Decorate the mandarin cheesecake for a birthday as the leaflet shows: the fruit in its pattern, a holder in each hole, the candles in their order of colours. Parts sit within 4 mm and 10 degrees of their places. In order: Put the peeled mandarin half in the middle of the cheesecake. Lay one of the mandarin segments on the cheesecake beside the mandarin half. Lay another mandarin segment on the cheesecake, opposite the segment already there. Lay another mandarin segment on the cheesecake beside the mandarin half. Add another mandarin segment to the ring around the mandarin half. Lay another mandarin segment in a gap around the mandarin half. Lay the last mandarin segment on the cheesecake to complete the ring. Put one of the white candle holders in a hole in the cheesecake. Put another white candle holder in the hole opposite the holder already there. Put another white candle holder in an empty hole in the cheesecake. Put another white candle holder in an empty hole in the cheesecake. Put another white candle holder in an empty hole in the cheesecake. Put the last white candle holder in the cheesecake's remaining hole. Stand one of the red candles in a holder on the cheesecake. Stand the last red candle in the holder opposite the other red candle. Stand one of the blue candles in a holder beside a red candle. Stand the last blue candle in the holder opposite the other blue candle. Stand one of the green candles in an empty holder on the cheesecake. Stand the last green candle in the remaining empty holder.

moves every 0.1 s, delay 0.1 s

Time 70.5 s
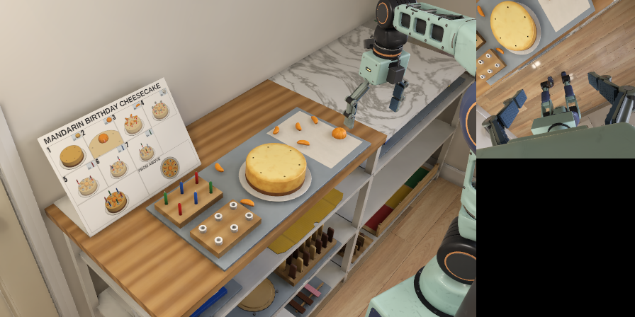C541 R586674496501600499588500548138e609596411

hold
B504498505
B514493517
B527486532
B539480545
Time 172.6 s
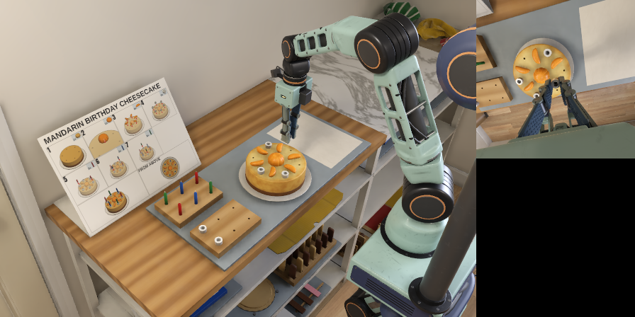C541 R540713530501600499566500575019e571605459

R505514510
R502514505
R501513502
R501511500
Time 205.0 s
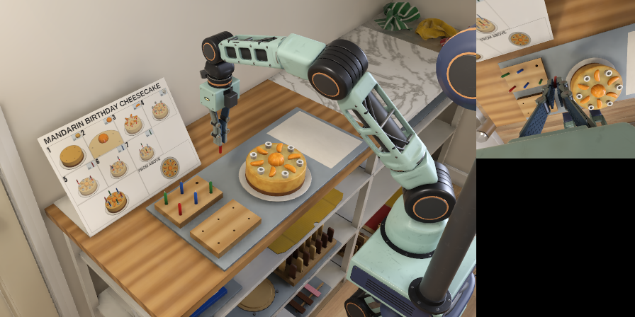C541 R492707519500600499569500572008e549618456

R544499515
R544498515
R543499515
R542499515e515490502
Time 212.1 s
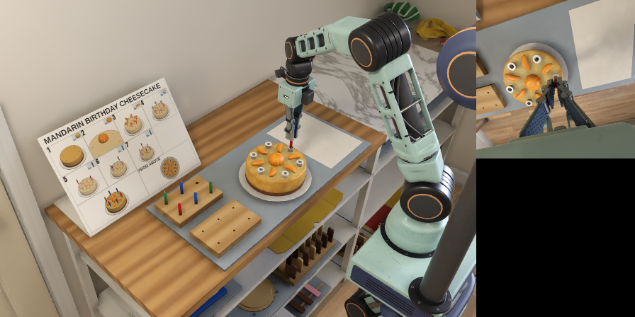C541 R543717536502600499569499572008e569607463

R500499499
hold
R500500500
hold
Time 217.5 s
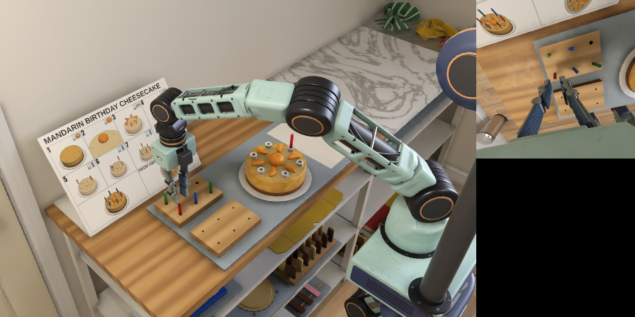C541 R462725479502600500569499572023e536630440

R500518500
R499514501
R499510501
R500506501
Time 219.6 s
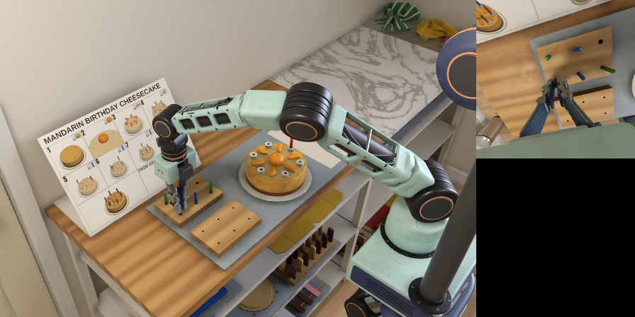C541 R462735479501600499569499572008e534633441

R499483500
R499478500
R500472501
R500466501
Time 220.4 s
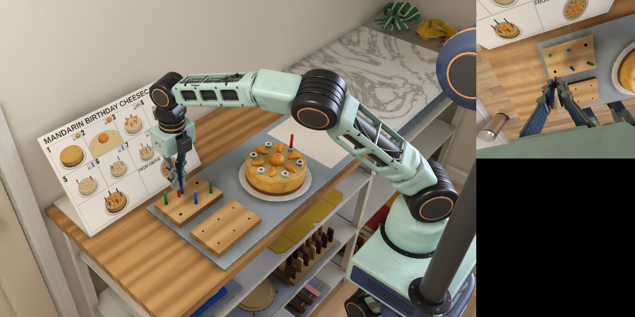C541 R463712480501600500569499572008e540625441

R534491519e522479503
R538498521e522480503
R540499522e523481504
R540499522e522483505
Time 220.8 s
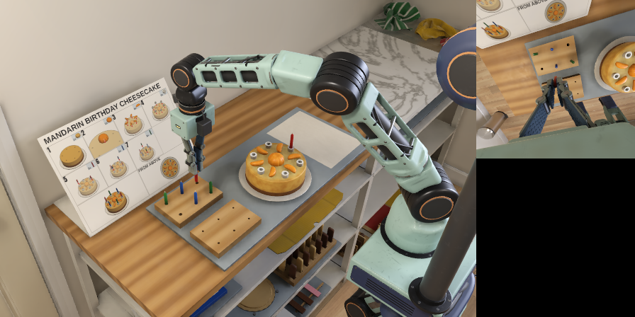C541 R476706487501600499569500572008e549616442

R537500521e519486505
R536500521e518488505
R536500520
R534500518
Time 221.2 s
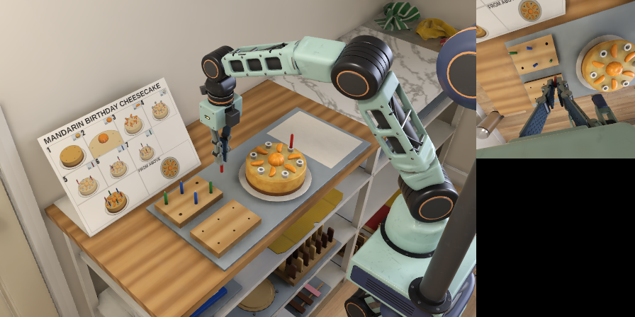C541 R493706497501600499569500572008e559609444

R532501517
R530501516
R528500516
R524501514
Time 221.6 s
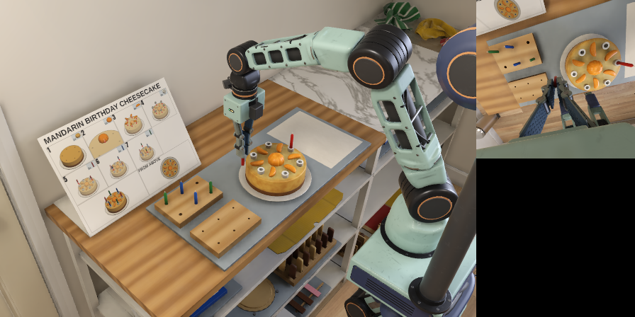C541 R505706503501600499569500572008e566605447

R522504512
R518508509
R513512507
R507515504
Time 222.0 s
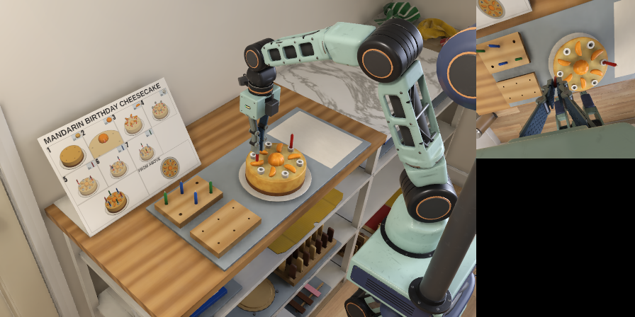C541 R517708509501600499569500572008e570603449

R503515502
R502513501
R501509500
R500507500
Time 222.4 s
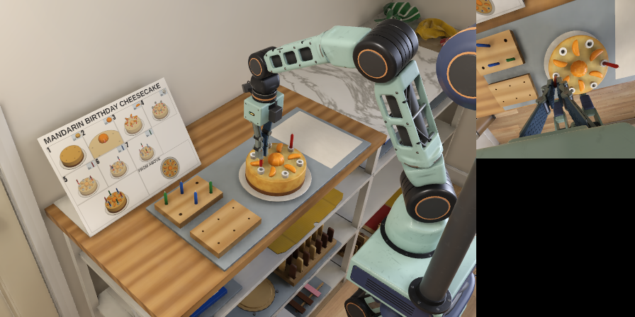C541 R519714511502600499569499572008e568604450

R500504500
R500502500
hold
hold
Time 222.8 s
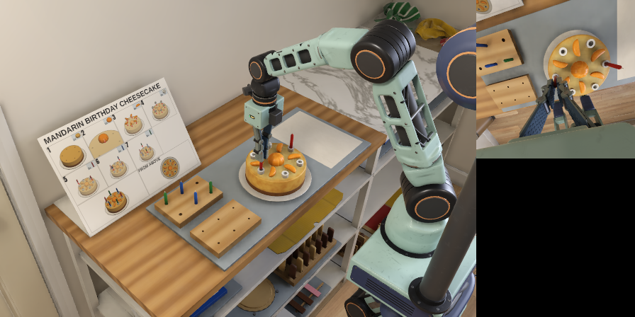C541 R519716511501600499569499572008e568605450

R500501500
R500502499
R501502499
hold
hold
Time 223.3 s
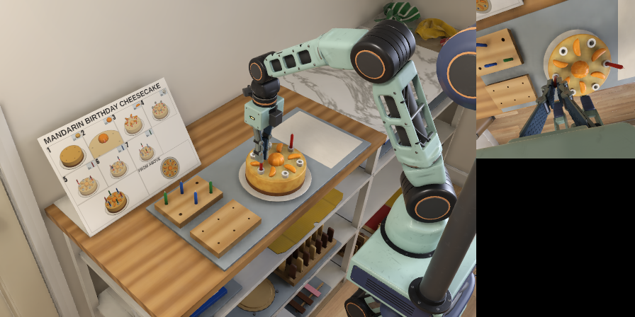C541 R519716510501600499569499572008e568605450

hold
R500501500
R500502500
R500503500
R500503500
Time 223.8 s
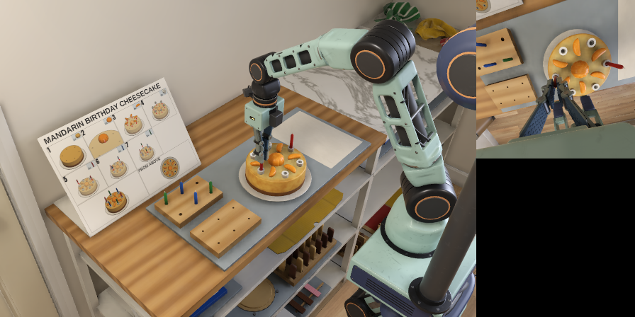C541 R519717510501600500569499572008e567605450

R501503500
R501503501
hold
hold
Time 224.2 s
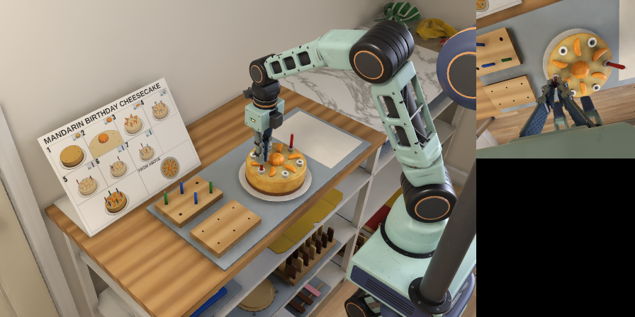C541 R519718510501600499569499572008e567605450

hold
R500501500
R499503500
R499504500
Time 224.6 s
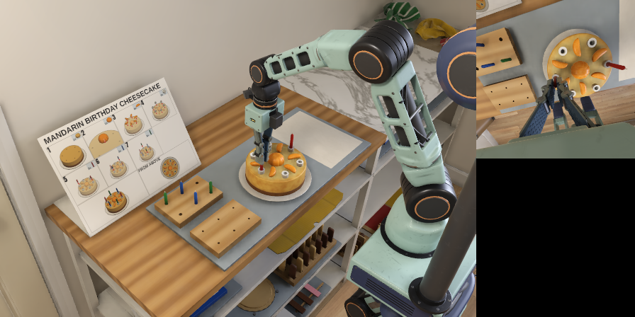C541 R519718510501600500569499572008e567605450

R500504500
R500504499
R500505500
hold
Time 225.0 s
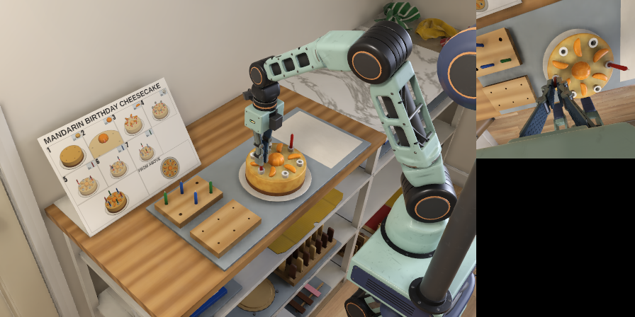C541 R519719510501600500569499572008e566606451

hold
hold
R500503499
R500502499499500500515
R500501500
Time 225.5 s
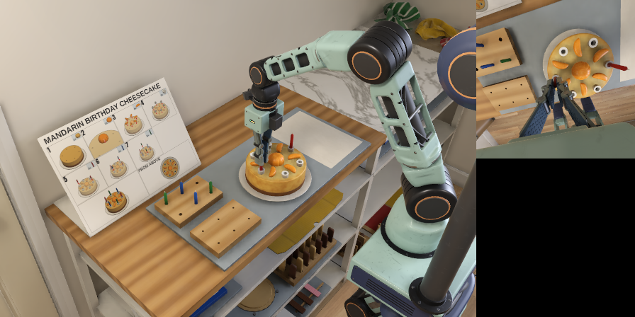C541 R519719510501600500569499572008e566606451

R500501500500500500500
hold
hold
hold
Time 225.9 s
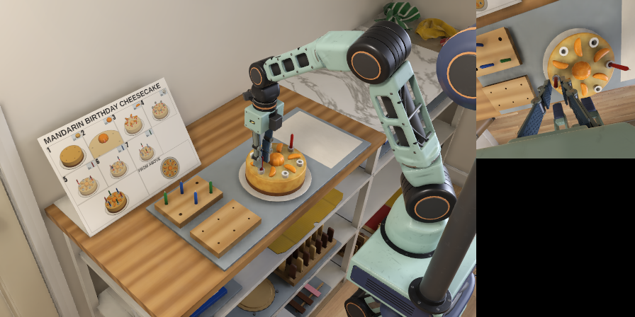C541 R519720510501600499569500572023e566606451

R500493500e501499496
R500486500
R500477500
R497472500
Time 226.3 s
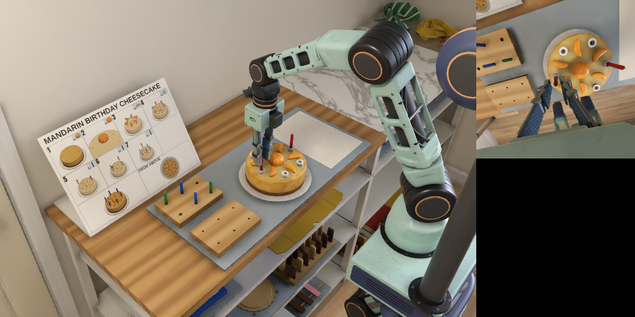C541 R519718510501600499569500572023e567605450

R484471497
R469476494
R458491492
R452506491
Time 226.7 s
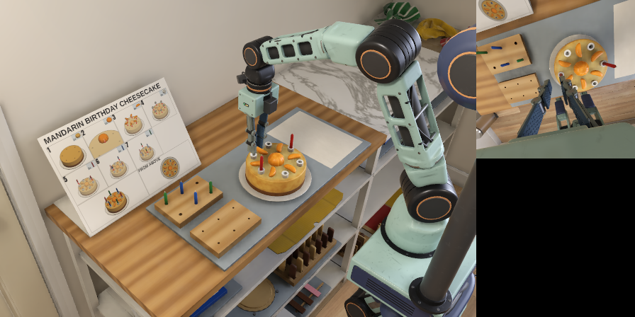C541 R513705509501600499569500572023e568604448

R450514491
R450514492
R450513492
R451511492e468528502
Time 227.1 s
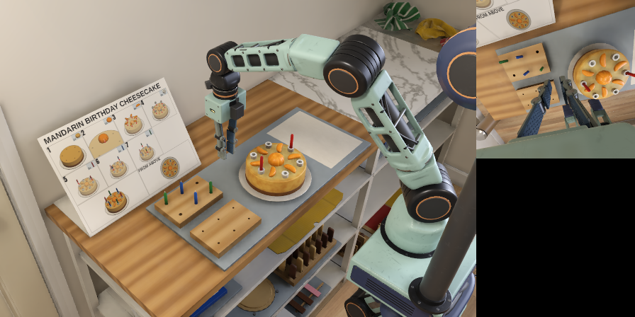C541 R491709505502600499569499572023e553614449

R452510492e469529502
R455511491
R462516493
R469522495
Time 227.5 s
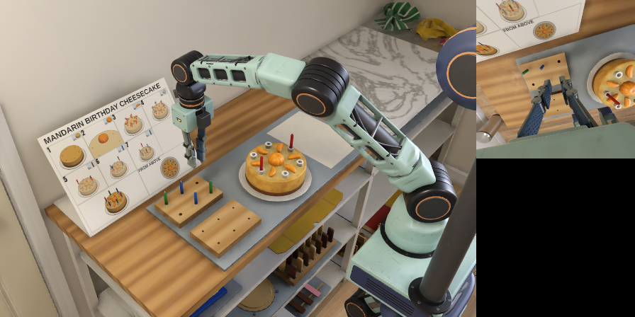C541 R471713502502600499569499572023e540626451

R481526497
R492528499
R498527500
R500524500
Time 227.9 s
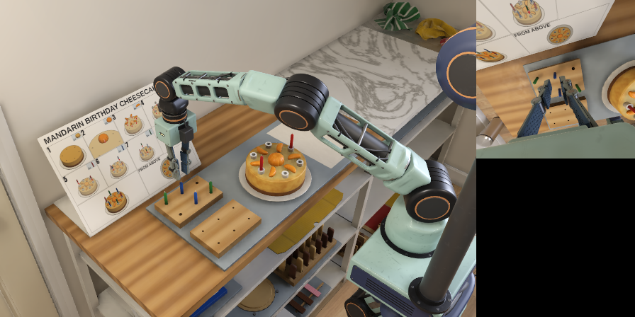C541 R462724500502600499569499572023e533636453

R500520500
R500516500
R500511500
R500507500
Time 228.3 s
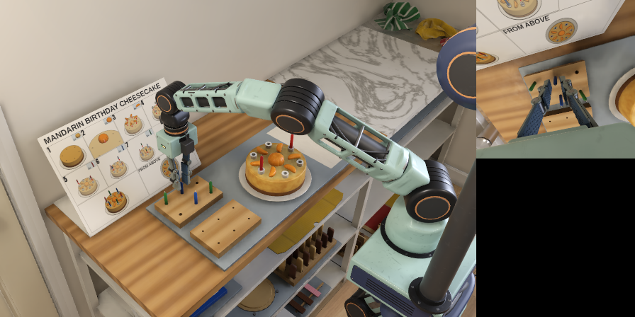C541 R461733500501600499569500572023e531638453

R500504500
hold
hold
hold
